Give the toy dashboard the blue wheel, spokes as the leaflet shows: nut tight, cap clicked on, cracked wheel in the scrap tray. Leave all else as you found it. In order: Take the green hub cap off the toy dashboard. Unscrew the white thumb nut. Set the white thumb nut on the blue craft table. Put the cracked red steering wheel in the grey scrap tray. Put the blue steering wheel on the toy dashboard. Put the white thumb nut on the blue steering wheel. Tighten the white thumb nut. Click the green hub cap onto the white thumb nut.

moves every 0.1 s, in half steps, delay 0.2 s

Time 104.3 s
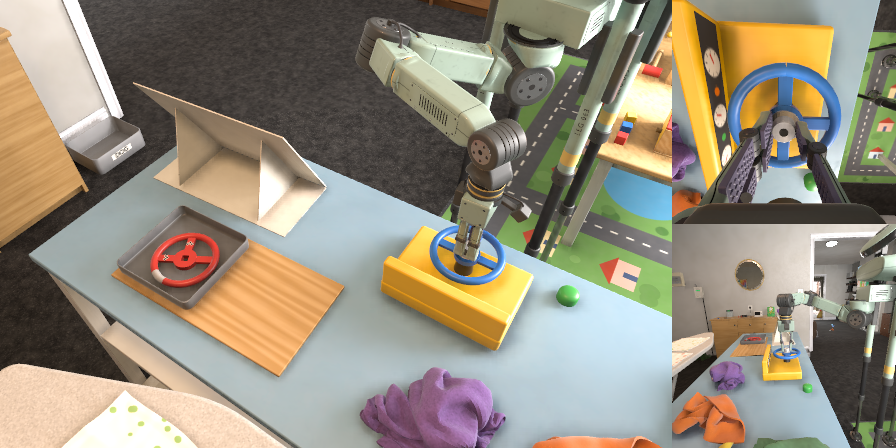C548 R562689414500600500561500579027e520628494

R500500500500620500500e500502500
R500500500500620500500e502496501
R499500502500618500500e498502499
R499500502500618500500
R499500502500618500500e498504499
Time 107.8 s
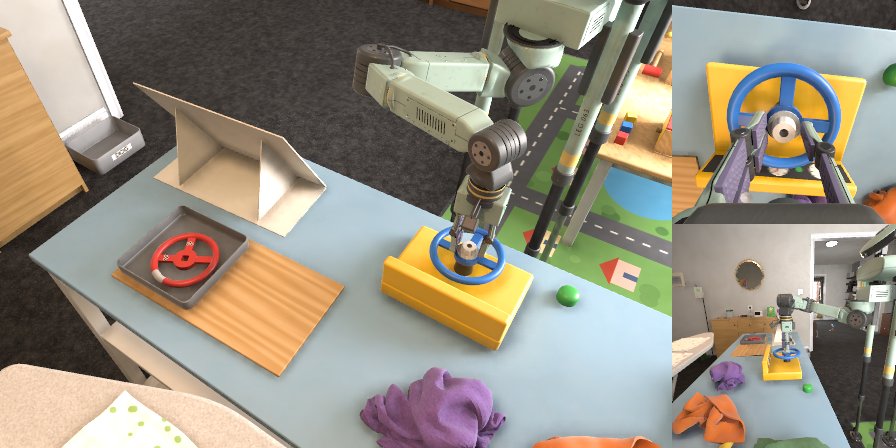C548 R562690414500600500593500464041e517640492

R500500500500382500500
R500500500500380500500e499506497
R500502500500382500500e502494501
R498500499500382500500
R499498502500382500500
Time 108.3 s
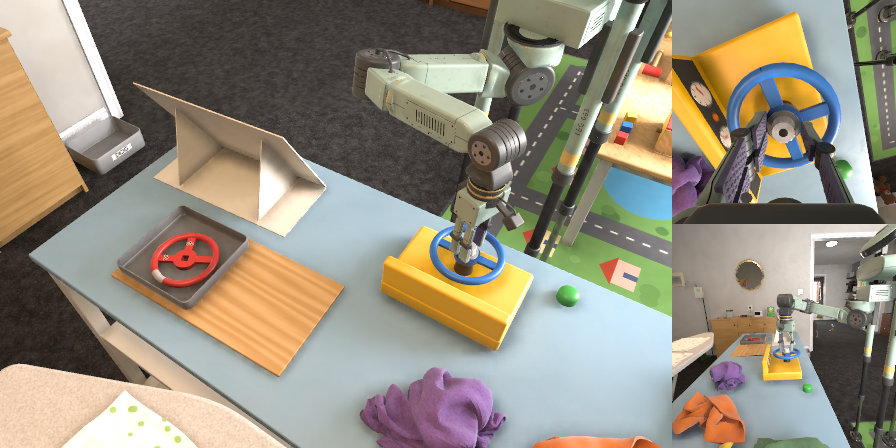C548 R562690414500600500574500568041e517643491

R500500500500382500500e502494501
R500500500500380500500
R500498500500380500500
R501500498500380500500e500492500
R500500500500384500500e503482504
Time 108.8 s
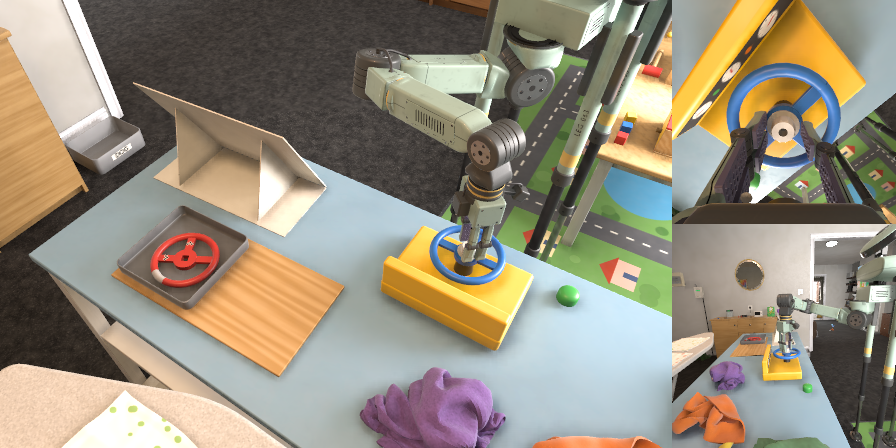C548 R562689414500600500471500596041e517643492

R499500502499410502479
R500502500500456500500
R501500498500488500500
hold
hold
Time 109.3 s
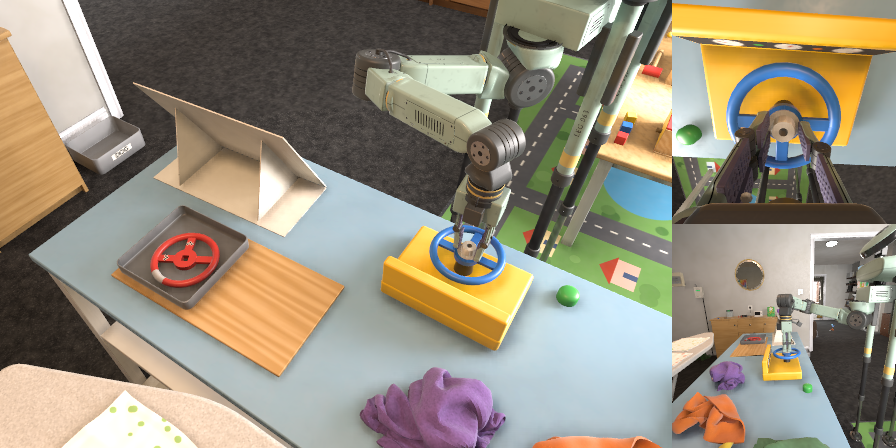C548 R562690414501600500413500550030e517643492

hold
R500500500500526500500
R500500500500574500500
R500500500500606500500
R499500502500618500500
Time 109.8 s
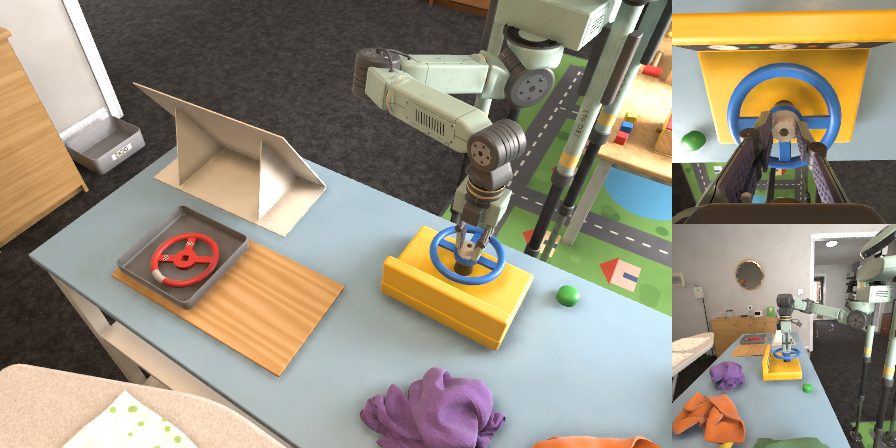C548 R562690414500600500422500562028e517643492

R499500502500618500500
R499500502500620500500
R499500502500620500500
R499500502500618500500
R499500502500620500500
